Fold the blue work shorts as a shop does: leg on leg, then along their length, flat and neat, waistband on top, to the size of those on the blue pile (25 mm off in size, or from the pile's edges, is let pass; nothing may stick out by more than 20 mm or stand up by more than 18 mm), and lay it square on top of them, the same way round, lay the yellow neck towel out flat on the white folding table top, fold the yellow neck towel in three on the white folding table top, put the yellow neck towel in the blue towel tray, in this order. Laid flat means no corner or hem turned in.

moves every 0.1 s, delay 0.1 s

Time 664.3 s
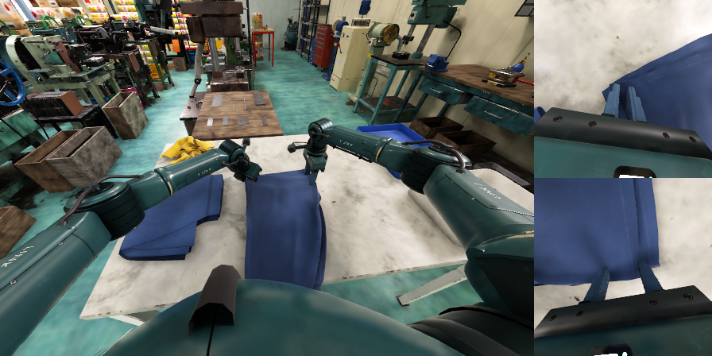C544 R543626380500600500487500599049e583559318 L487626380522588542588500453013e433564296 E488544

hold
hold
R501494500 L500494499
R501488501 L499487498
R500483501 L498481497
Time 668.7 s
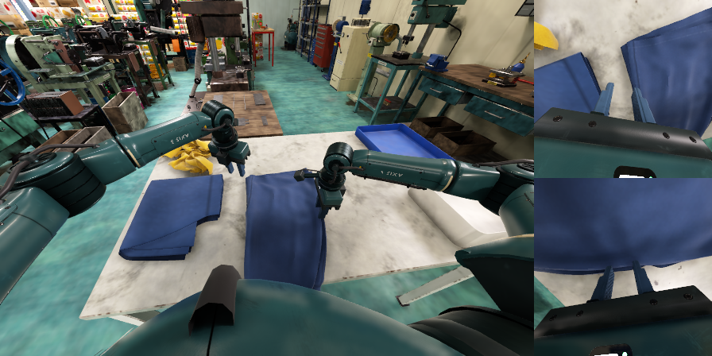C544 R544620337500600501500499600033e609557301 L476603363508598516592499461033e422549297 E488544

R502494473499506500500
R502495472500505500500
R502497482500503500500
R501499493
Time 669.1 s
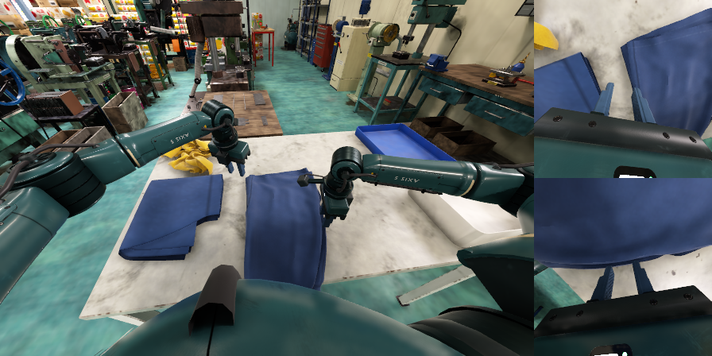C544 R544618327500600501507499600033e613555298 L476603363508598516592498461033e422549297 E488544

hold
hold
hold
B498500500
B490498498
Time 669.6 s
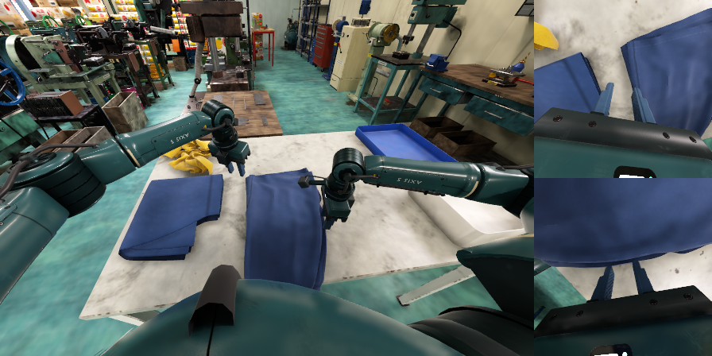C544 R545617325500600500508500600033e614554297 L476603363508598516592499461033e422549297 E488544

B477496495
B463494491
B452492489
B444491487
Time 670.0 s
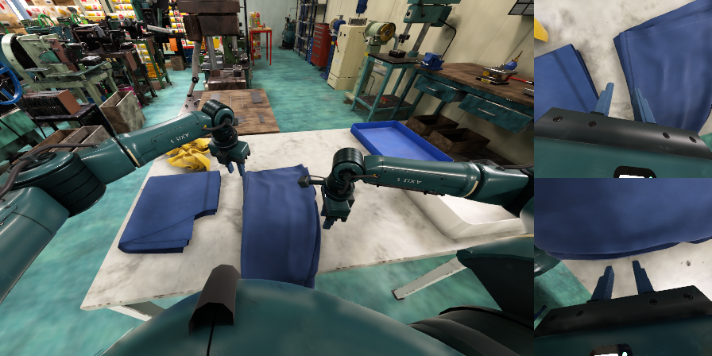C544 R545618325500600500508500600033e614554297 L476603363508598515592498461033e422549297 E488544

B438490487
B435489486
B438490486
B443491487
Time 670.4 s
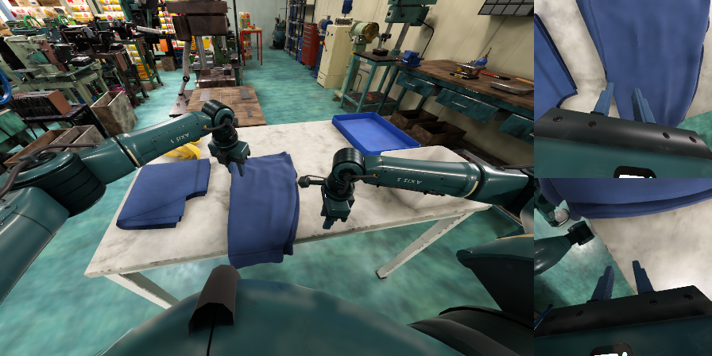C544 R545617326500600500508500600033e614555297 L476603363508598516592499461033e422549297 E488544

B451492489
B461493491
B474495494
B488498497
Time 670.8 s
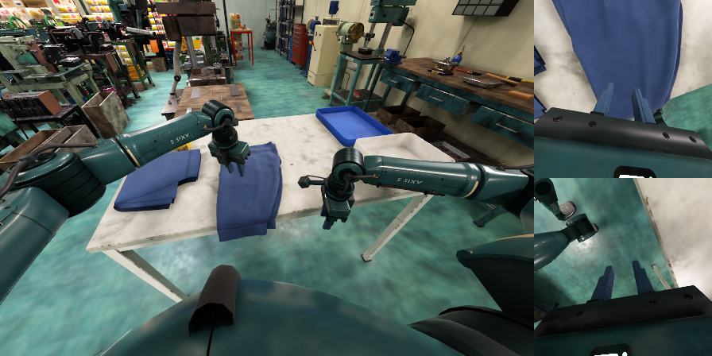C544 R545617326500600501508499600033e614555298 L476603363508598516592499461033e422549297 E488544

R499501501
hold
hold
hold
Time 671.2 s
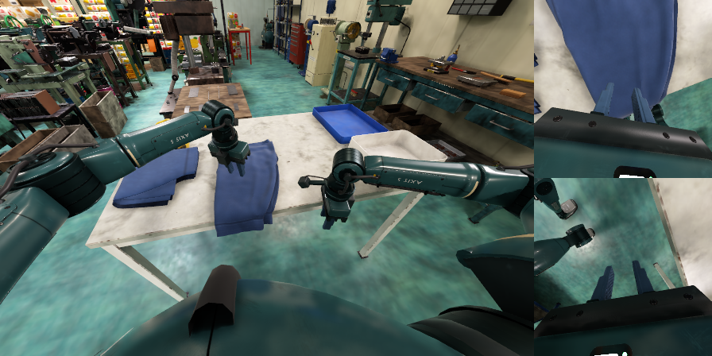C544 R545618325500600500508500600033e614554297 L476603363508598516592499461033e422549297 E488544

hold
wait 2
R497501499500500501500
R491504496499500504500
R483507492497501508500
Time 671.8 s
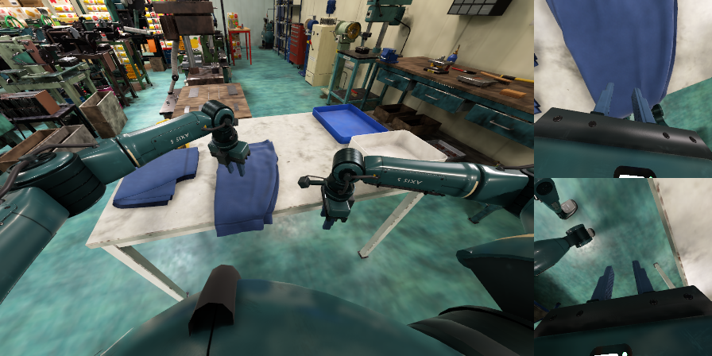C544 R544618325500600500508500600033e614555297 L476603363508598516592499461033e422549297 E488544

R475509488496501512500
R468510484495502515500
R461509480494503518500
R455508478493504521500e497519496
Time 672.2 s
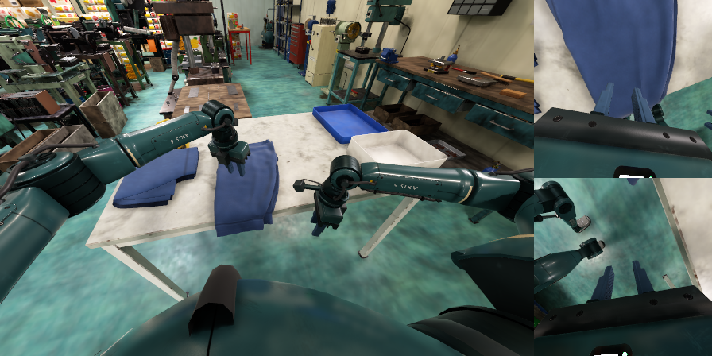C544 R535621321484599495509506599033e613558297 L476603363508598516592499461033e422549297 E488544

R450505475491506524500
R446500473489508527500
R446493474488511529500e497523489
R446487476486514530500
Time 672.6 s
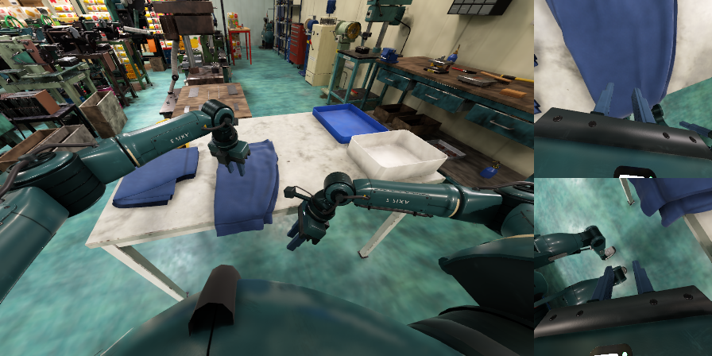C544 R515623310453587486512522597033e611565295 L476602363508598516592499461033e422549297 E488544

R448482480485517531500
R453476486484520531500e497528481
R460472492482522531500
R469471500481525530500
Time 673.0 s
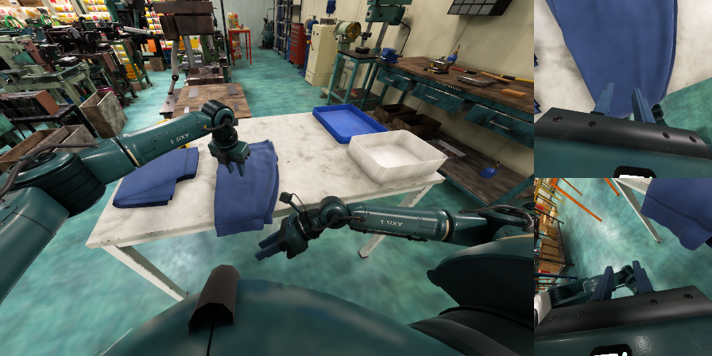C544 R493616302418556486519549585033e610576289 L476603363508598516592498461033e422549297 E488544

R479472509480527529500e498525472
R490476517480529527500
R500482522480530524500
R509488525481531521500
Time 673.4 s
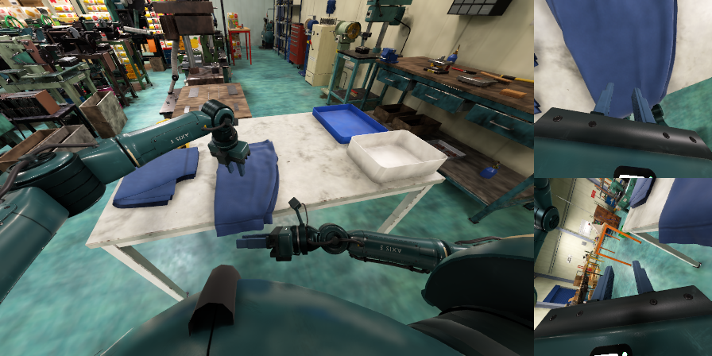C544 R484605305402517511520578559033e609587278 L476603363508598516592498461033e422549297 E488544

R518495527481531519500
R526501526482531517500
R531507523483529514500e500509472
R534512519485528511500
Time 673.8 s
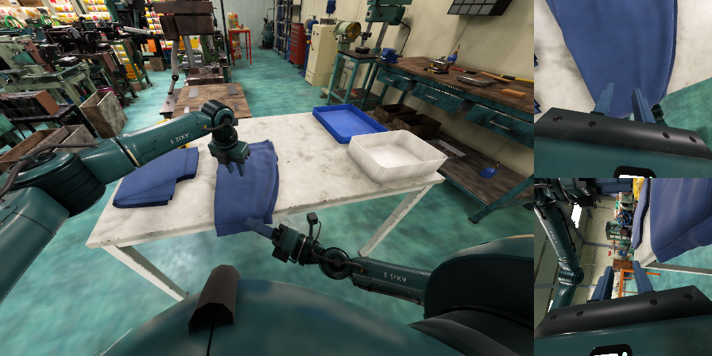C544 R489603314411500545516594531033e609594265 L476603363508598516592498461033e422549297 E488544

R534515515487526508500
R534517511488523507500
R531515507490519505500
R526514504491516504500
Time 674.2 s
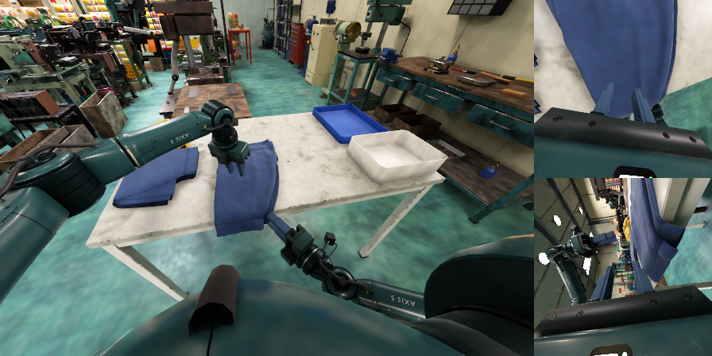C544 R503608321435502576508600505033e609596255 L476603363508598515592498461033e422549297 E488544

R520511502493513503500
R514508501496509502500
R508504500498505500500
hold
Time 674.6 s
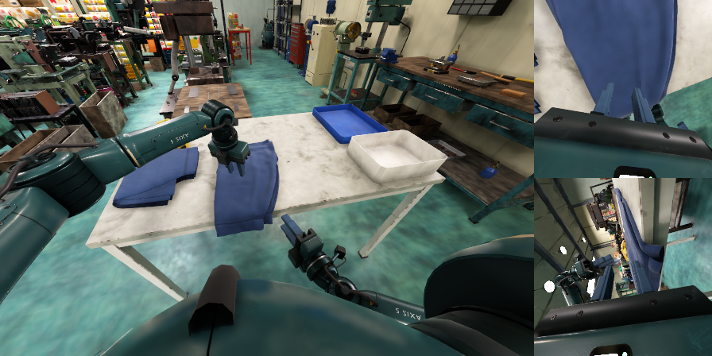C544 R513613323453508588502600492033e609596249 L476603363508598516592498461033e422549297 E488544

R500500500500500500500
hold
hold
L491499490499494499505
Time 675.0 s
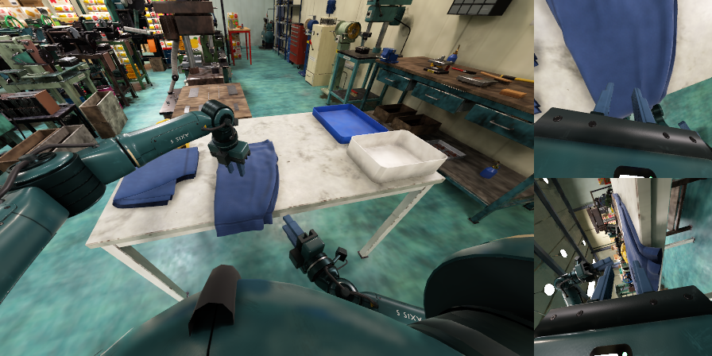C544 R514614323454509588502600491033e609596248 L476603363508598516592499461033e422549297 E488544

L483497479498487497509
L477496474498484497500
L478496474497484497505
L479497474497484497500
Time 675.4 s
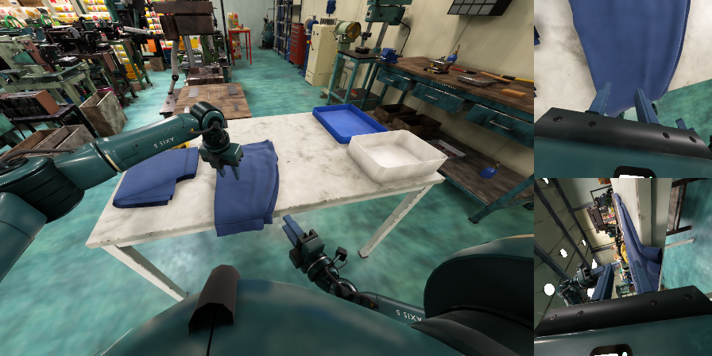C544 R514614323454509588502600491033e609596249 L470602357509598515597495475042e413550294 E488544

L480497473497485496505
L479497472497485496500
L479496472497484497504
L479497473497484497500
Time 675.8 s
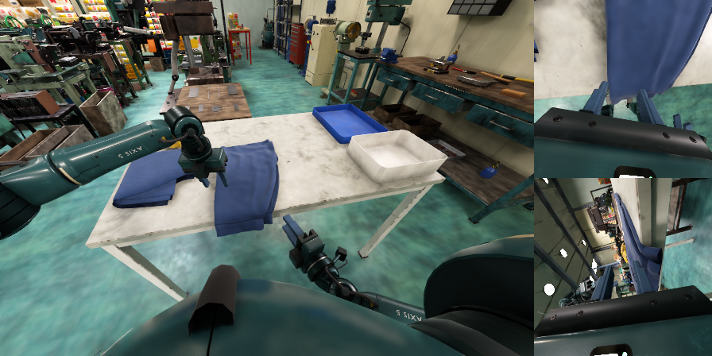C544 R514614323454509588502600491033e609596249 L462600345511598514599489497052e400551286 E488544

L479498474497485497505
L479498475497485497500
L481497476497486497500
L488498484498491498500
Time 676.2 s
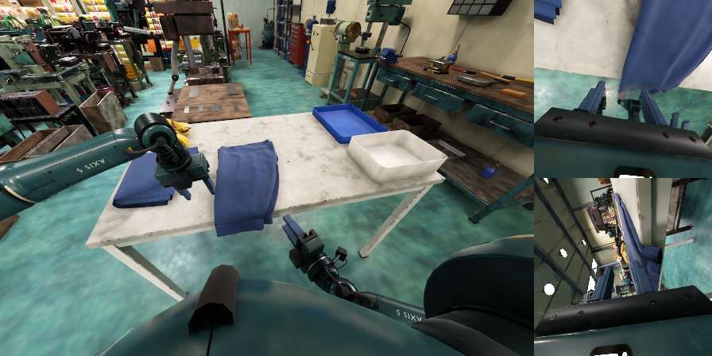C544 R514614323454509588502600491033e609596249 L454599336512598513598486517061e390551277 E488544

hold
L500500500499499500500
hold
hold
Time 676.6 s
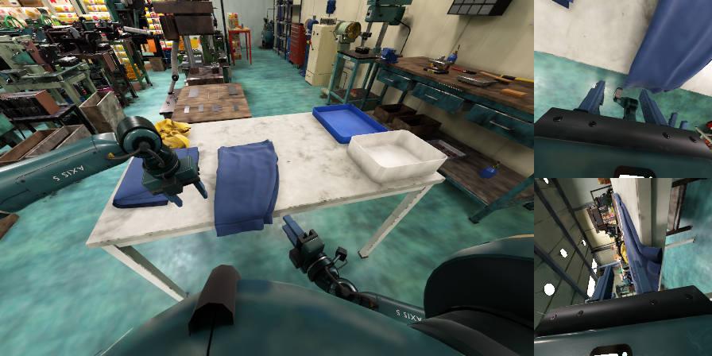C544 R514614323454509588502600491033e609596248 L450598330513598513595484528061e386551273 E488544

hold
hold
hold
L500500501
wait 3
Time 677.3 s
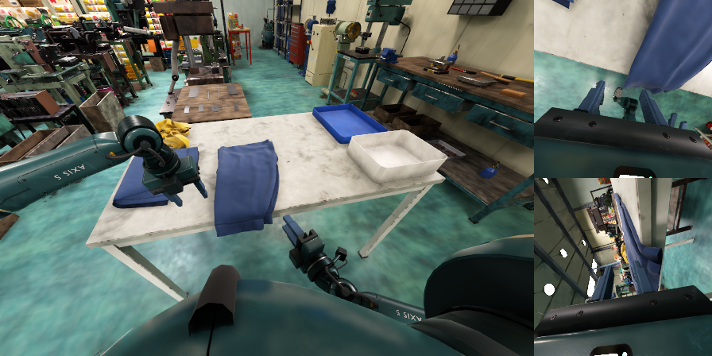C544 R514614323454509588502600491033e609596248 L449598331513598512595484529061e386551274 E488544

hold
L503502499500501498500
L509505498500503495500
L516509497501504492500
L523512495501506489500
L529514493502507486500
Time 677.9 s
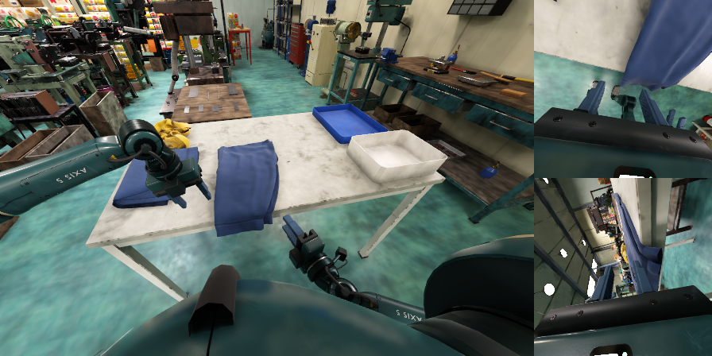C544 R514614323454509588502600491033e609596248 L453600330519597512594478525061e386553273 E488544

L535515491502507483500
L539514489503507479500
L542511488504507476500e499523488
L544508487505505474500
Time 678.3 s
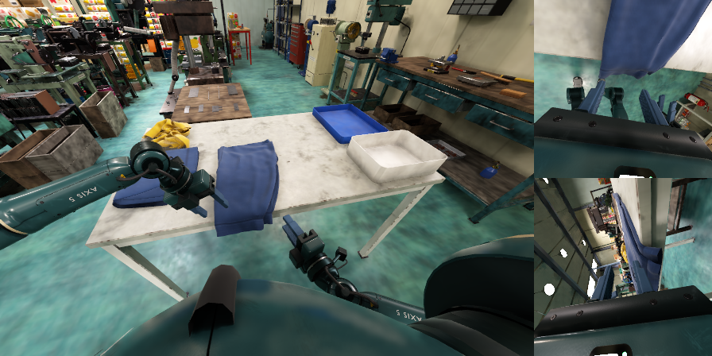C544 R514614323454509588502600491033e609596248 L467606327543590512588456515061e386562270 E488544

L545503486506503473500
L543498487508501471500
L538493489509497470500
L532489491509493470500e501529472
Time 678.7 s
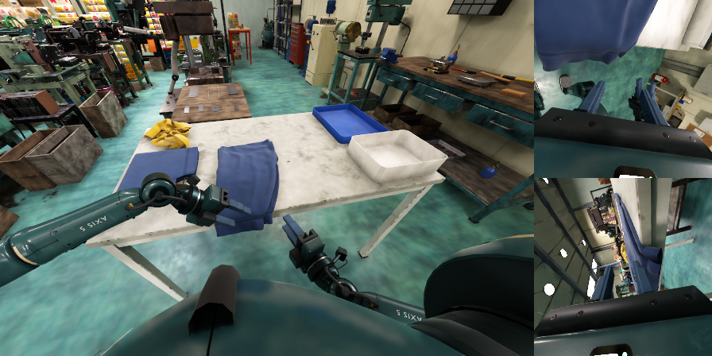C544 R514614323454509588502600491033e609596248 L486607321574566515566425505061e387573264 E488544

L524486494509490471500
L515484497509486473500
L505485500509482475500e503525466
L495487503508478477500
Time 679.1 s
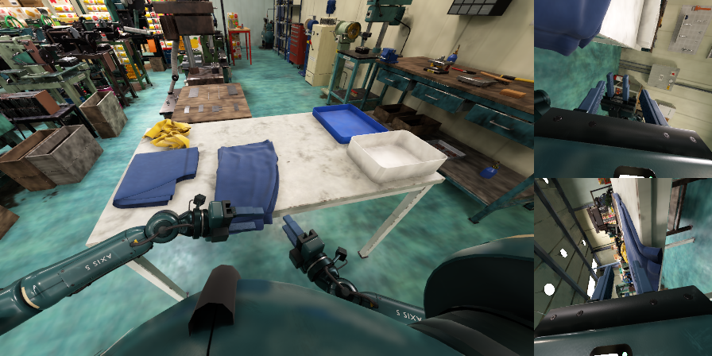C544 R514614323454509588502600491033e609596248 L496602319590528533530405500061e388585252 E488544

L485491505506475480500
L477496504504473484500
L470501504503472488500e504512466
L466506502501471491500
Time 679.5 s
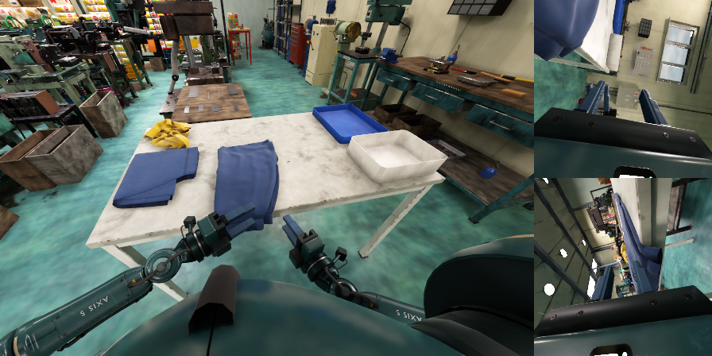C544 R514614323454509588502600491033e609596248 L490598320577500563503400496061e390593237 E488544

L463511499499471494500
L460515495497472497500e505507467
L460517492496474499500
L462518489495477500500
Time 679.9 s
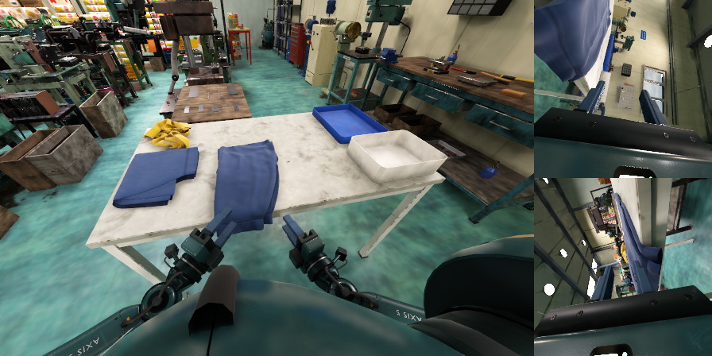C544 R514614323454509588502600491033e609596248 L475602319546495589495400496061e391597223 E488544

L466517488494479502500
L470516487494482502500
L476514488495485502500
L481511490496489502500
